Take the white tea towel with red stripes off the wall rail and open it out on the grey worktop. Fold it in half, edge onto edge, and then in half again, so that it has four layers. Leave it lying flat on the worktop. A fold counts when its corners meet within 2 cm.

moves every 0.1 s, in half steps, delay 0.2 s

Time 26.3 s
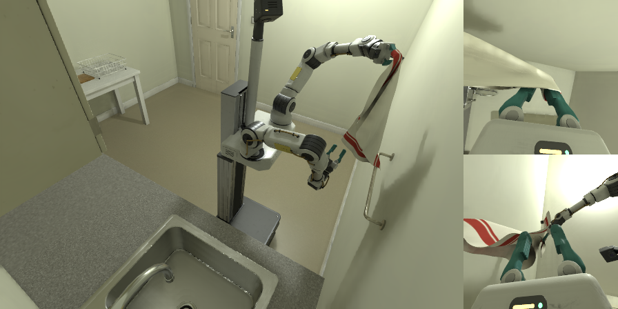C541 R637673468549424542436500577032e583641427 L644563453500493400500400507001e611601567

hold
hold
hold
hold
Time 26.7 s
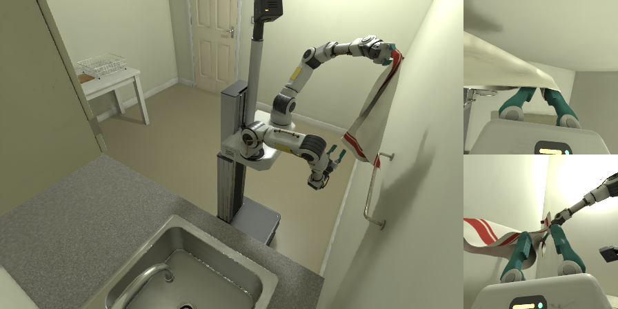C541 R637673468549424542436500577032e583641427 L644563453500493400500400507001e611601567

hold
hold
hold
hold
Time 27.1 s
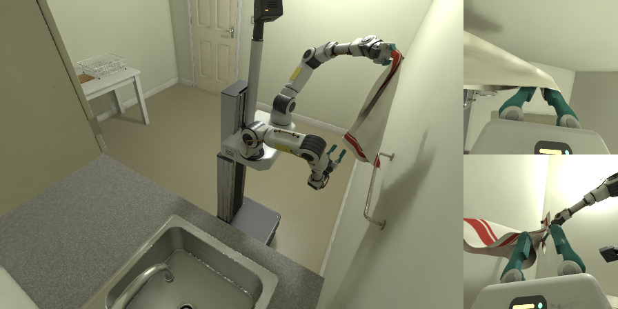C541 R637673468549424542436500577032e583641427 L644563453500493400500400507001e611601567

hold
hold
hold
R497496504505484497513e494516487
R497494508509470493500e489534476
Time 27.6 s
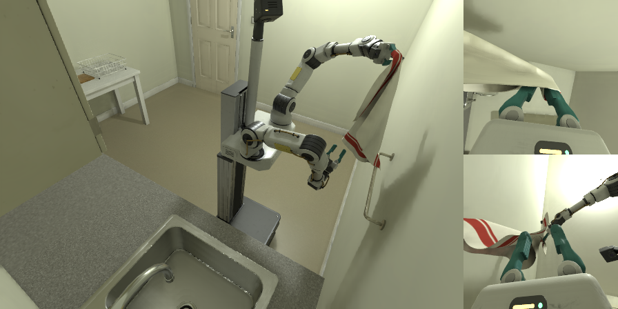C541 R637673468549424542436500577032e583641427 L644563453500493400500400507001e611601567

R497494508511464491500e487544474
R497494508511462491500e489546478
R497494508511462491500e490548483
R497494508511462493500e492546487
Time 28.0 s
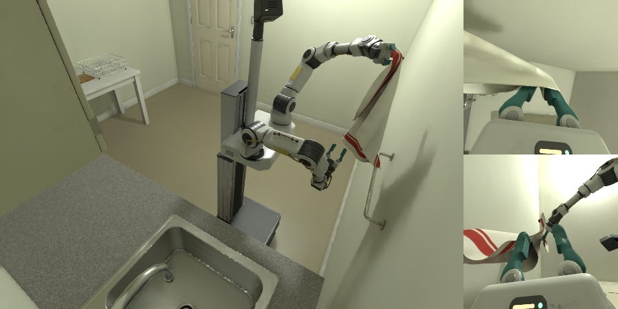C541 R637672469537419545422499563045e580649422 L644563453500493400500400507001e611601567

R497494508511462493500e493550491 Le502500498
R497492508509464493500e495546495
R501482510507476495500e491534493
R502470514e489512490
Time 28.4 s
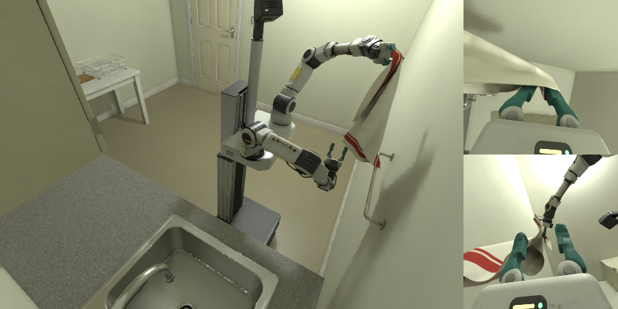C541 R637671471521414546408499539045e579659420 L644563453500493400500400507001e611601567

R504462517e488506488
R504460517e484502486
R504462515e493494493
R504464515e498486498
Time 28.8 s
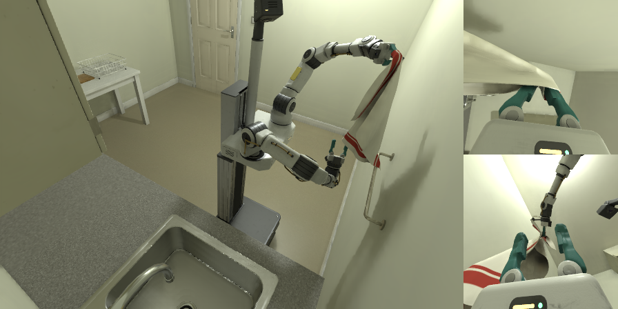C541 R638665474516412546405500532045e577661418 L644563453500493400500400507001e611601567

R503476510e500490500
hold
hold
hold
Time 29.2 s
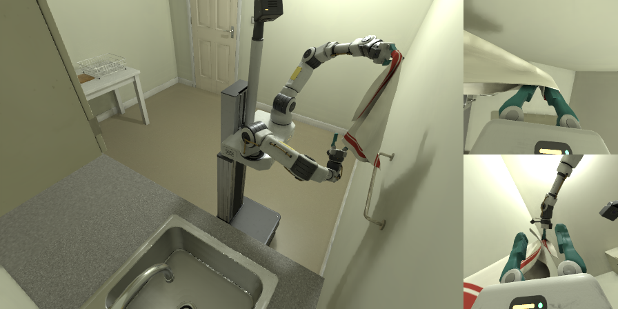C541 R639659476516412546405500532045e576659418 L644563453500493400500400507001e611601567

R498498500
hold
hold
hold
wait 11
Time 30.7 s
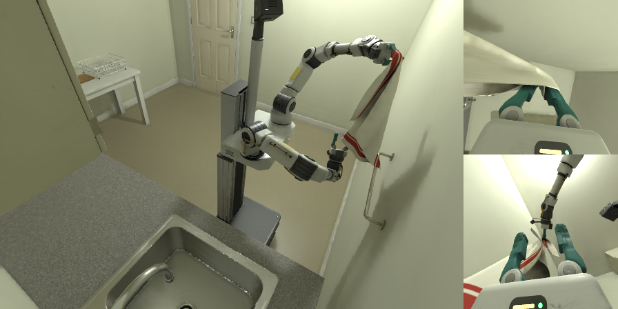C541 R639659476516412546405500533045e576659418 L644563453500493400500400507001e611601567

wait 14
R497498495500500500460
R495498493500500500460
R495498493500500500460
hold
R498498500500500498474
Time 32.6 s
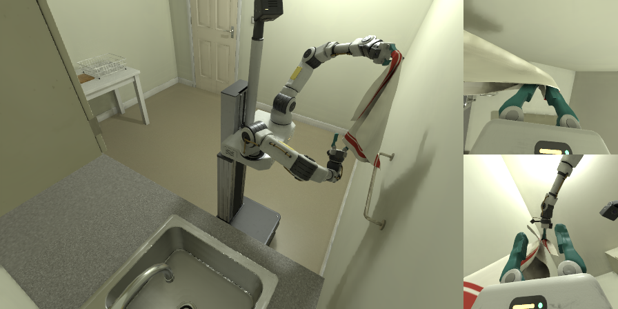C541 R639659475516413546405500533026e576659417 L644563453500493400500400507001e611601567

hold
hold
hold
hold
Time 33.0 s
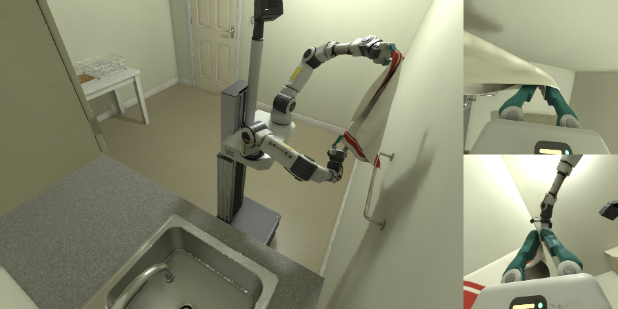C541 R639659475515412546405500532001e576659417 L644563453500493400500400507001e611601567

hold
hold
R498498502
hold
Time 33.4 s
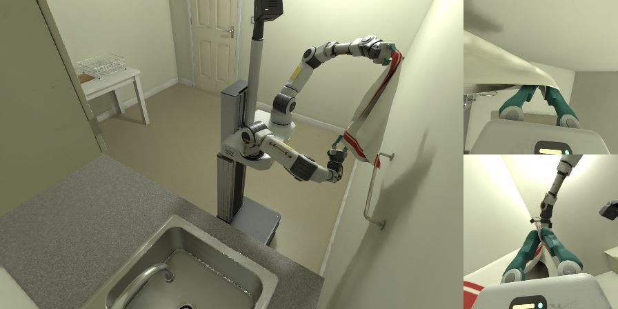C541 R639659475515412546405500533001e576659417 L644563453500493400500400507001e611601567

hold
hold
hold
hold
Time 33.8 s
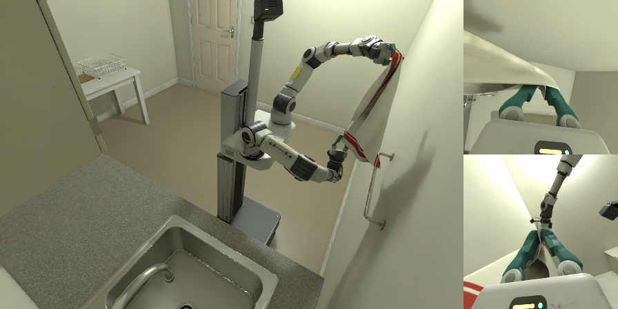C541 R639659475515412546405500533001e576659417 L644563453500493400500400507001e611601567

hold
hold
hold
hold
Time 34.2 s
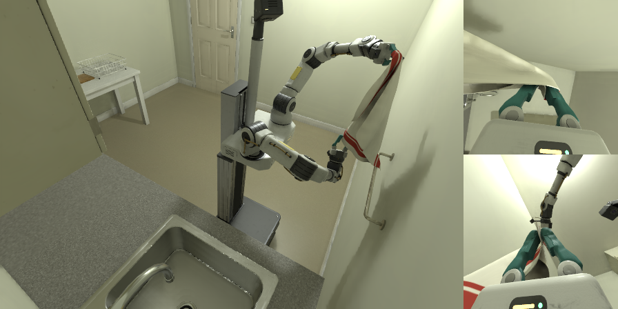C541 R639659475515412546405500533001e576659417 L644563453500493400500400507001e611601567

hold
hold
hold
hold
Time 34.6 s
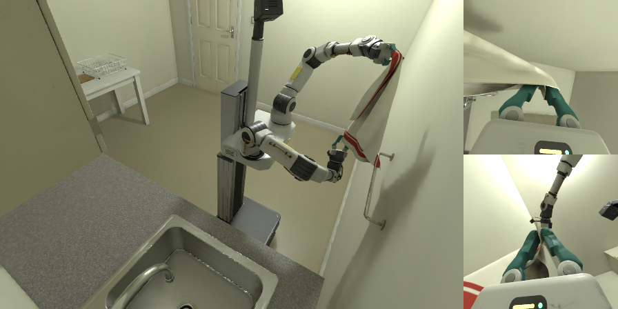C541 R639659475515412546405500533002e576659417 L644563453500493400500400507001e611601567

hold
hold
hold
hold
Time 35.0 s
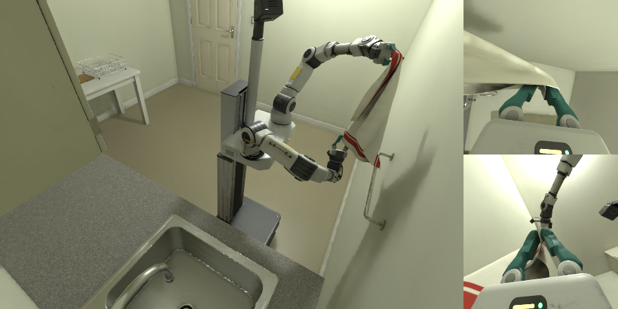C541 R639659475515412546405500533002e576659417 L644563453500493400500400507001e611601567

hold
hold
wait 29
R477490503497488510500 L496498501501502538500
R457480504493478519500 L496498501501506577500e475486490
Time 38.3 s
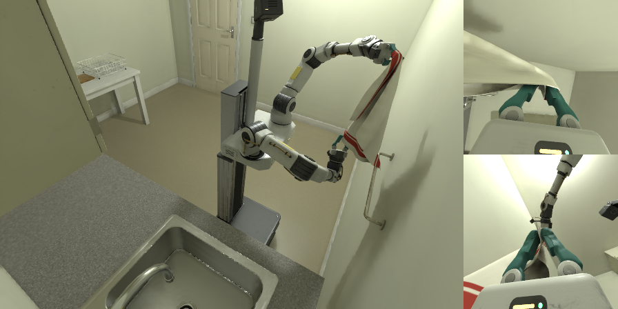C541 R639659475515412546405500533002e576659417 L644563453500493400500400507001e611601567

R445476504493472523500 L494498499501508595500
R445478504493470521500 L494498499499506597500
R447484505493470521500 L496498499501506597500
R449490507493470521500 L500500502500508599500e470484486
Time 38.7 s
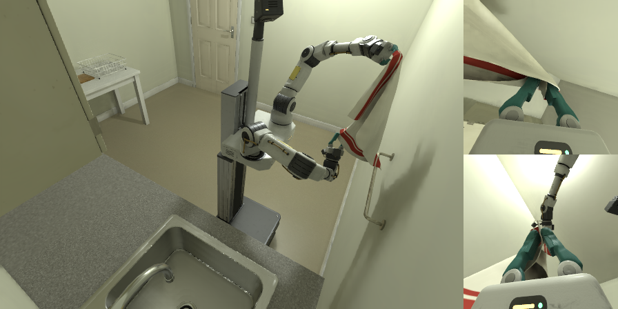C541 R631656476519416551402489519002e569649413 L644563453500493400549413506001e606598566

R447492507493470521500 L500498502500508599500
R447492503493470523500 L498498502500506599500
R451492487498476526500 L494498499501506595500
R458492470506482527500 L496498501499506597500
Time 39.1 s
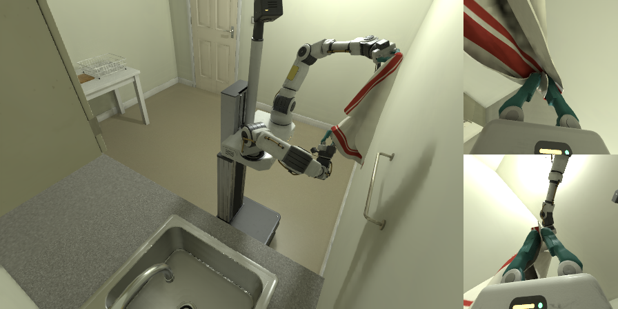C541 R621654477521422559404474500002e562639411 L644563453500493400594466502001e600595563

R462494452512488530500 L498500502498508599500e478488487
R467496443516492532500 L498500502500508599500
R470496439518494533500 L498498500501506597500
R470496439518494533500 L496498501501506597500
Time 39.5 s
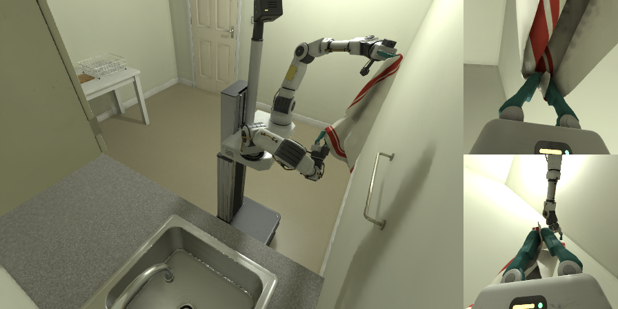C541 R613653470530425559412455487002e552632409 L644564453500493400594534497001e595593561

R470496439518494533500 L498498502498506599500e484494488
R470496439518494533500 L497498504499506597500
R470496437518494533500 L498498502498508599500
R472496438516496530500 L497502504499508595500e502500502
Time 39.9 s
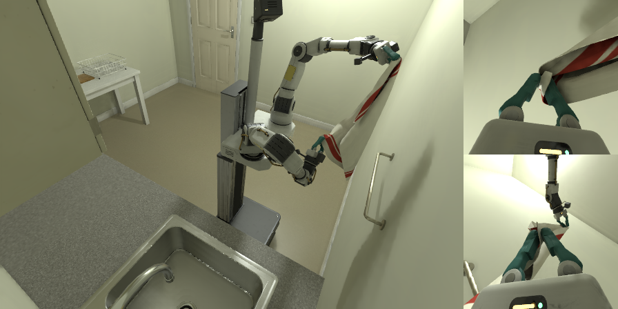C541 R607653457546428551425437478001e541625409 L644563452500493400551586494001e592592558

R489496436510506530500 L505522507496504572500
R507494432502518527500 L513544510494498546500
R518494430496524526500 L516558512491496533500
R518494430494526527500e473458537 L516560512490496529500
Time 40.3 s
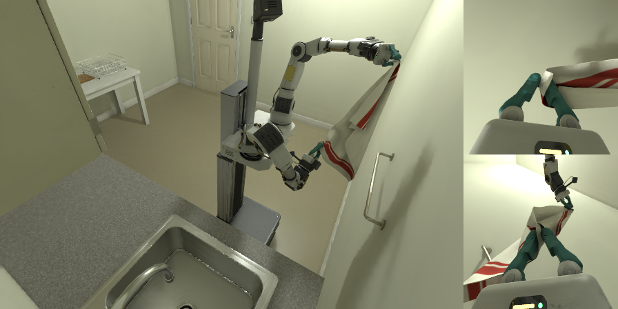C541 R604652444562435545440424473002e532616414 L644567453501491400496600491001e594593562

R516494428494526527500 L515558510490498529500e524518532
R514494427496526526500 L515558510492498529500
R514494427496524526500 L515558510492498529500
R516496428494526527500 L515560510492496529500
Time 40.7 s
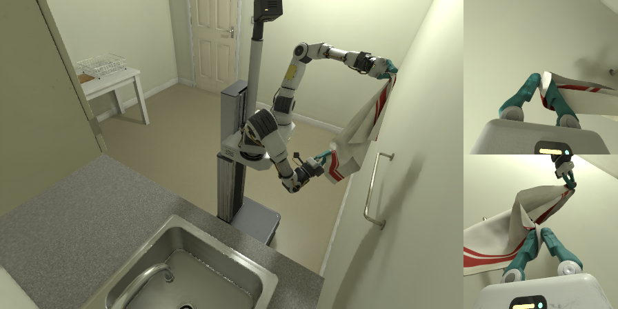C541 R607651429579450535452413485002e528607422 L648579454505485401475595484001e599597569

R516496426494526527500 L516560512492496529500e529524524
R516496426494526527500 L516560512492496529500e524522519
R514496429496526526500 L514562512492498529500e522520515
R509496433497528524500 L514568512494500531500e520518513
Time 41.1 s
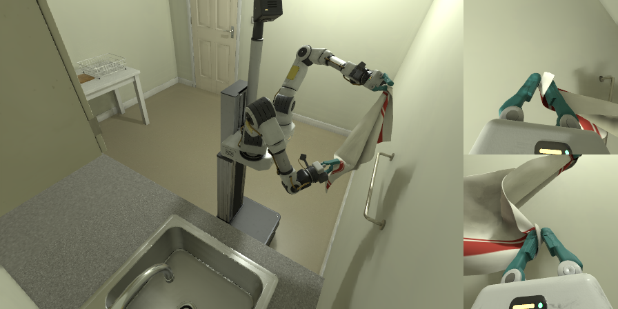C541 R611651414592468522468405495002e528601429 L652591456511481403456587477001e605602574

R505496438495532522500 L516574516494500531500
R502494444495534520500 L518578519496502530500
R499492449496536516500 L517580521496502530500
R498492453496536514500 L515580520498504530500
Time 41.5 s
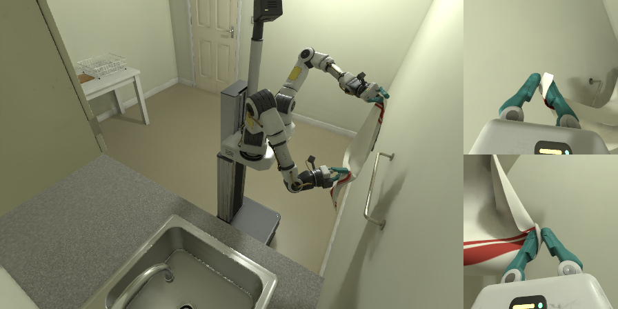C541 R613651400599483504483401503002e529597436 L655606459516478404438574473001e610606577

R499492451496536516500 L515582520498502532500
R497492451496534516500 L515582520498502532500
R497490451494534515500 L518582519498502532500
R497492451494536513500 L518580519498504530500
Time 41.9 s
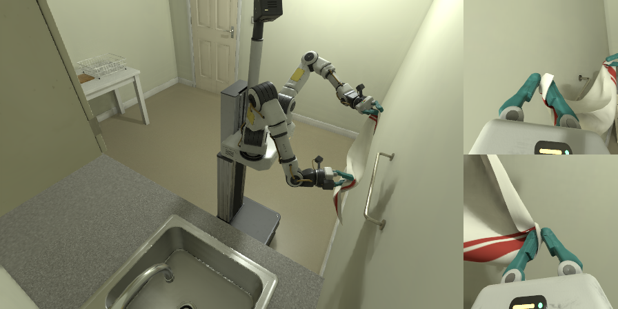C541 R613650390598494481495400508002e531594443 L659623462519480404423558473001e616612580

R497492451494536513500 L516582518498504530500
R496492455496534514500 L514576518496502528500
R496492473497522510500 L509548511498502518500
R497496492
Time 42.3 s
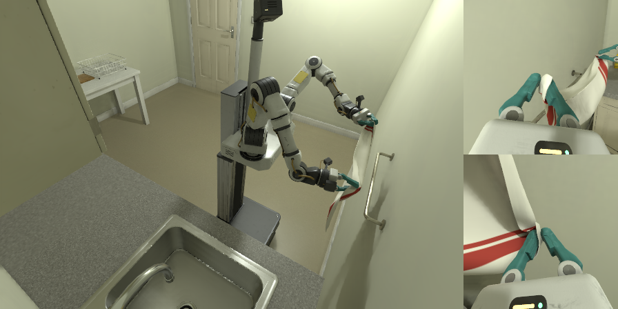C541 R613648380591502458507401512002e533592448 L663640466521482404412539474001e622621582

L498500502502500502500
hold
hold
hold
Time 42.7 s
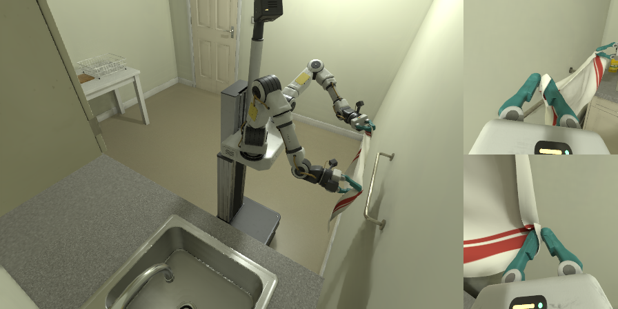C541 R613648378588504452511401512002e534592449 L664645467521483404410534474001e623622582

hold
hold
L500496502
hold
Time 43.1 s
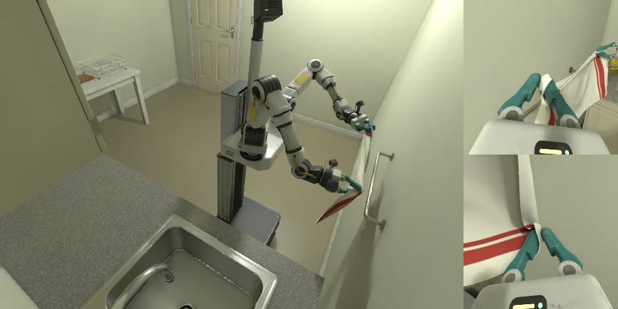C541 R613648378588504452511401512002e534592449 L664645467521483404410534474001e623622582

L500498502
hold
hold
L498498502
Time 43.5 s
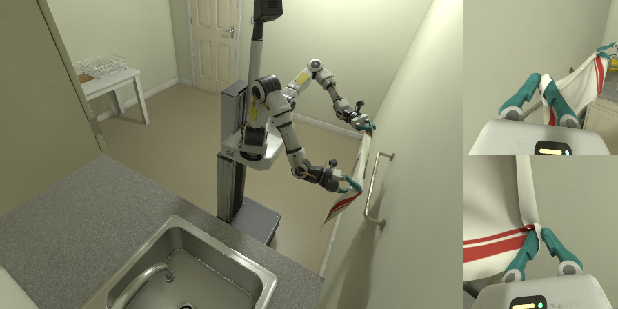C541 R613648378588504452511401512002e534592449 L664644467521483404410534474001e623622582

hold
hold
hold
hold
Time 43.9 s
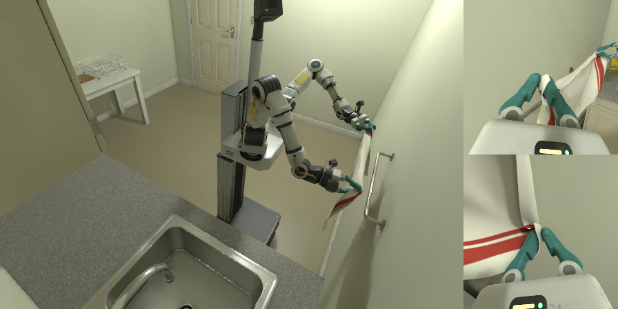C541 R613648378588504452511401512002e534592449 L664644467521483404410534474001e623622582

hold
hold
hold
hold
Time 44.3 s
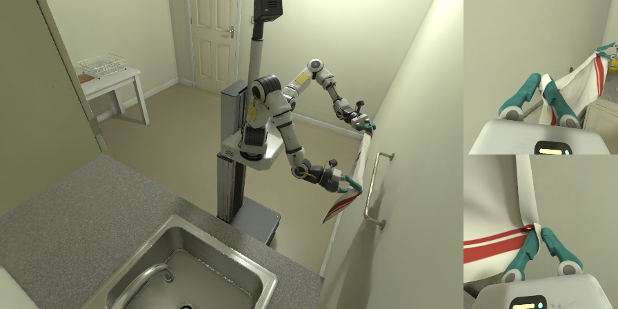C541 R613648378588504452511401512002e534592449 L664644467521483404410534474001e623622582

hold
hold
hold
hold
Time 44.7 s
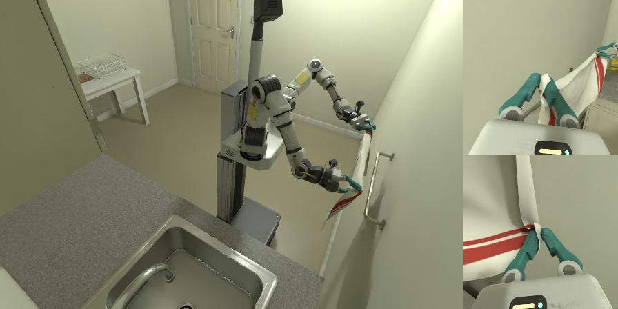C541 R613648378588504452511401512002e534592449 L664644467521483404410534474001e623622582

hold
hold
hold
hold
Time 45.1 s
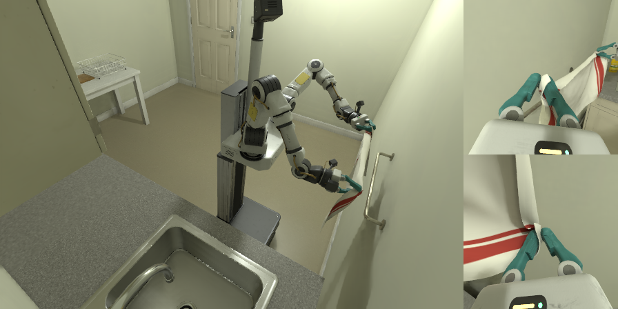C541 R613648378588504452511401512002e534592449 L664644467521483404410534474001e623622582

hold
hold
hold
hold
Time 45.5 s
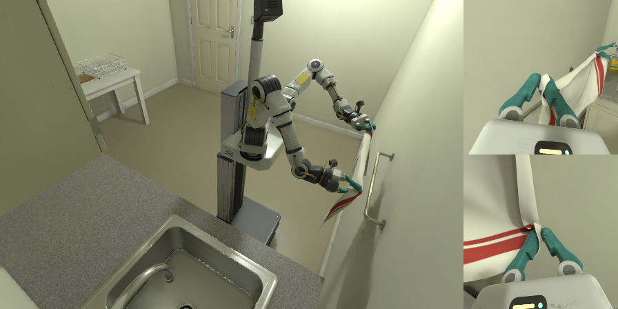C541 R613648378588504452511401512002e534592449 L664644467521483404410534474001e623622582

hold
hold
hold
hold
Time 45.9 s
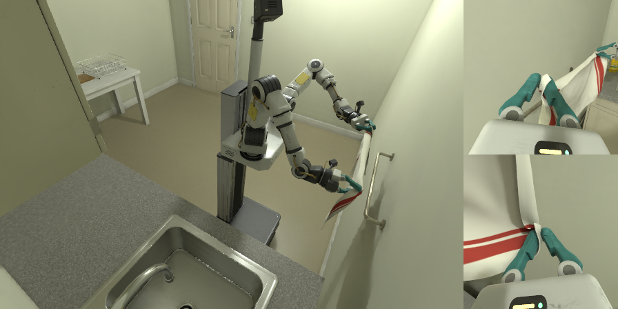C541 R613648378588504452511401512002e534592449 L664644467521483404410534474001e623622582

hold
hold
hold
hold
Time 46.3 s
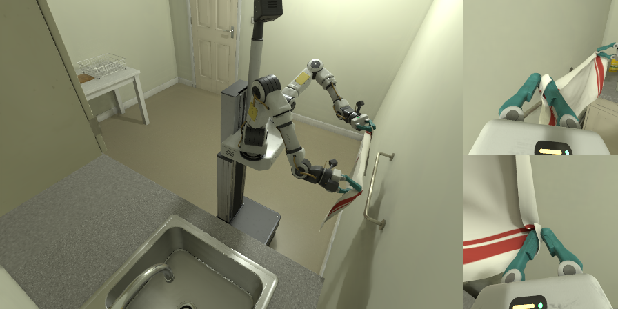C541 R613648378588504452511401512002e534592449 L664644467521483404410534474001e623622582

hold
hold
hold
hold
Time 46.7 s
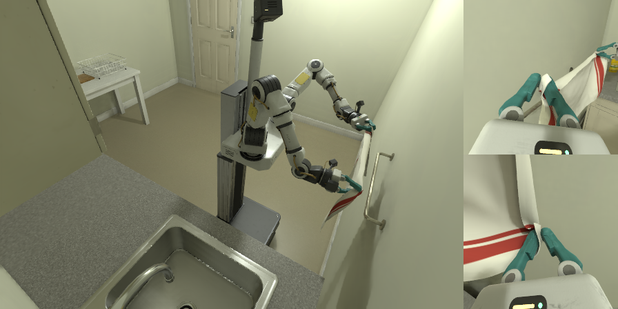C541 R613648378588504452511401512002e534592449 L664644467521483404410534474001e623622582

hold
hold
hold
hold
hold
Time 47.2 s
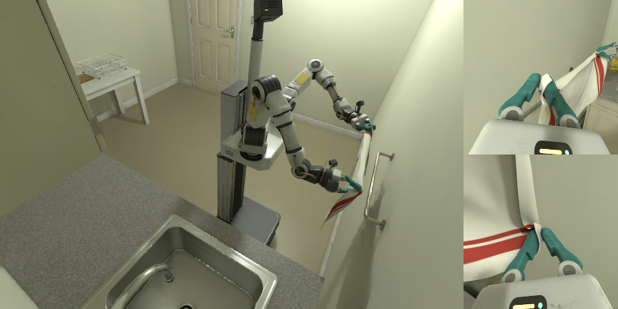C541 R613648378588504452511401512002e534592449 L664644467521483404410534474001e623622582

hold
hold
hold
hold
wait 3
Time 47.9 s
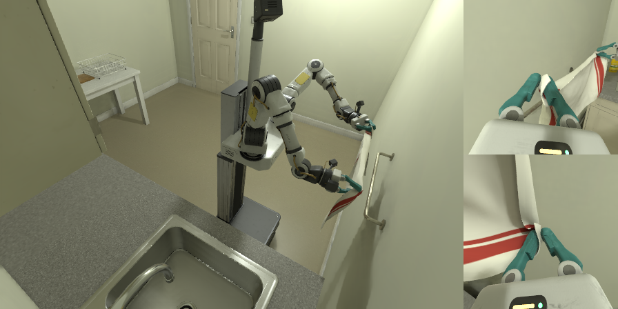C541 R613648378588504452511401512002e534592449 L664644467521483404410534474001e623622582

hold
hold
hold
hold
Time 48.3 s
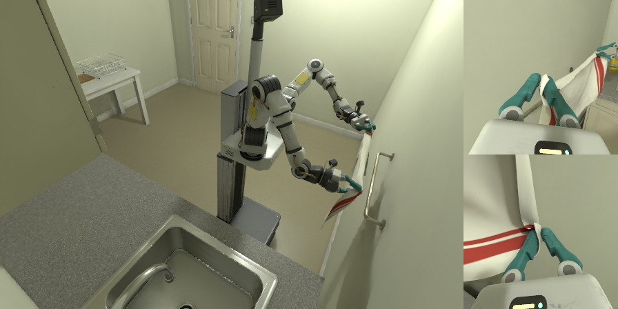C541 R613648378588504452511401512002e534592449 L664644467521483404410534474001e623622582

hold
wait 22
R496496499
R487494494502504500500 L493496493
R475492489502508500500 L488494482500502500500
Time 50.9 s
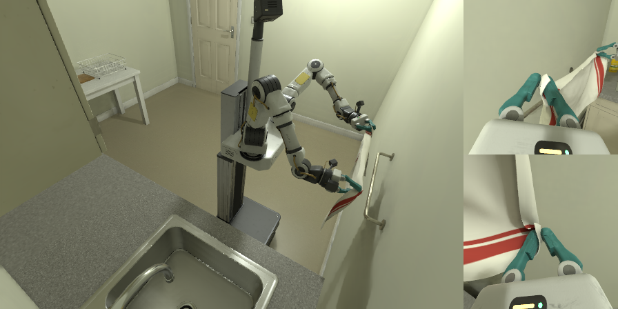C541 R613648378588504452511401512002e534592449 L664644467521483404410534474001e623622582

R462490483502510502500 L482492467498502498500
R451486477502514502500 L478492457498504498500
R438480469504518503500 L469490445498504498500
R427478462504522503500 L464488437498506498500
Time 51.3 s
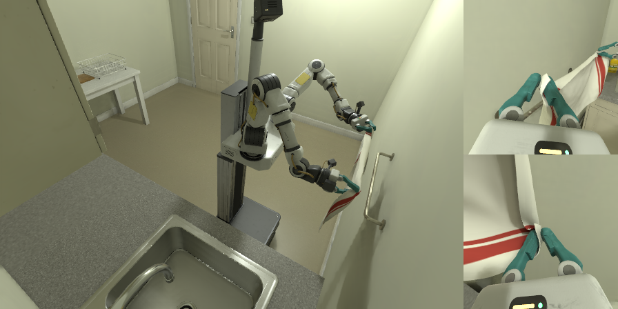C541 R607646375585506447513401510002e533591453 L662644462520482404410534475001e626622578

R413474456505526505500 L460484424497506495500
R400472450505530505500 L456482411497506495500
R396470447505532505500 L452482407497506495500
R396468447505532505500 L450482406497506495500
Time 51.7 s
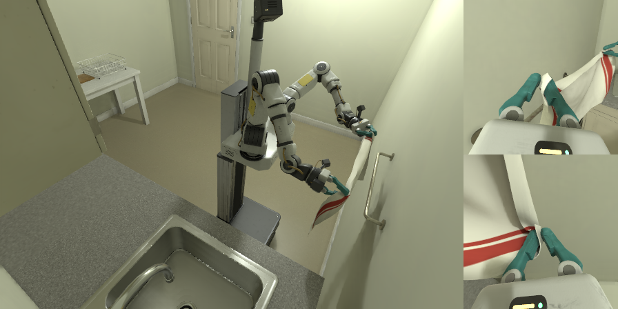C541 R592642367575510435517401504002e534589461 L655641448515480403409536478001e632621566

R396468447505532505500 L452484409497506495500
R394468449505532505500 L452484409497508495500
R394468449505532505500 L452482409497508495500
R396470451505532505500 L452482409499506496500
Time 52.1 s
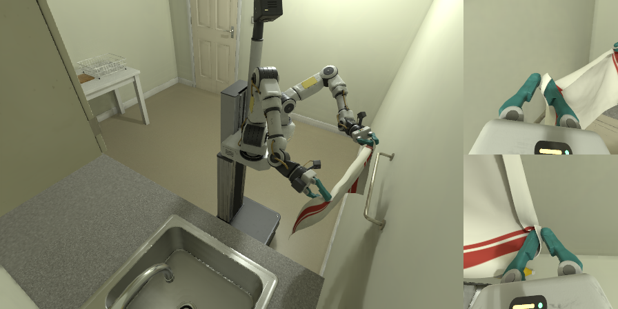C541 R571636356559515420520402496002e534589465 L646638428510477403409538482001e636621549

R393470455504534503500 L450482412499506496500
R392472463502534502500 L447482418498508498500
R392472477500532500500 L443482428500510502500
R392474489498532498500 L438480435501512506500e490514440
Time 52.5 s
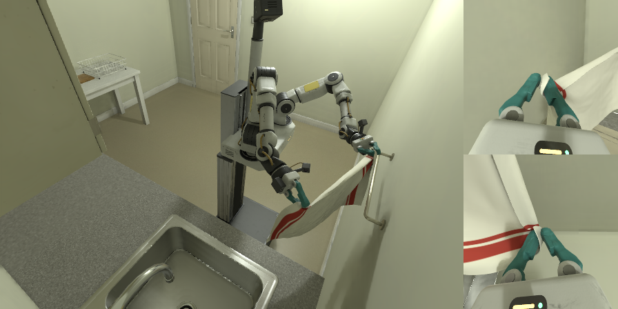C541 R550631345539519410521403488002e533589464 L636635409504475403410540486001e636622531

R393476501495532495500 L433478446503512508500e487510448
R391476513493532495500 L428478454505514511500
R391478527489532492500 L423478461506516513500
R392482538487530490500e514500518 L416476466506518517500
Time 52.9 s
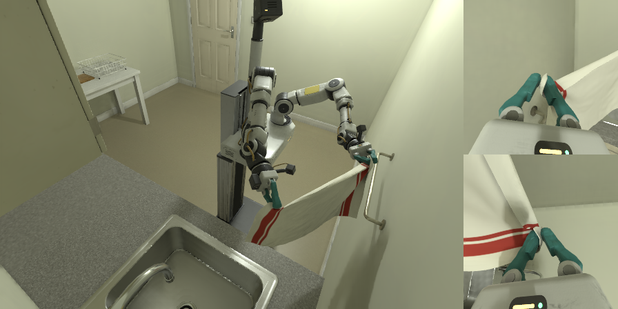C541 R528626343519517403516402486002e532589466 L623631395496476403407536495001e633624520

R391484545485530490500e516500516 L411474472507520519500
R392486550483530490500 L409476475509520521500
R392486554484530488500 L407476475509520521500
R392486554484530488500 L406476477507520521500
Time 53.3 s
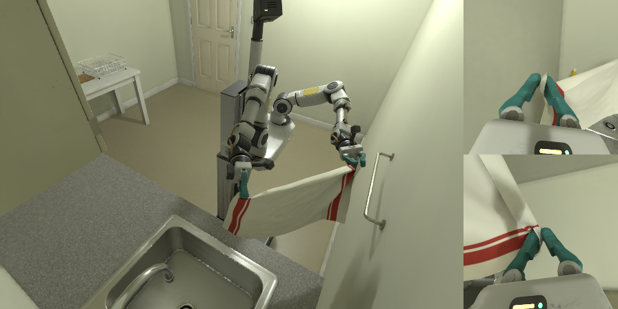C541 R506623350499508400507401492002e535589470 L605627387486479403403525509001e629624512

R392484554484530488500 L406474477507522521500
R394486554484530488500 L407474475509522521500
R394486554483530490500 L407474475509520519500
R392486554483530490500 L405474475509520521500
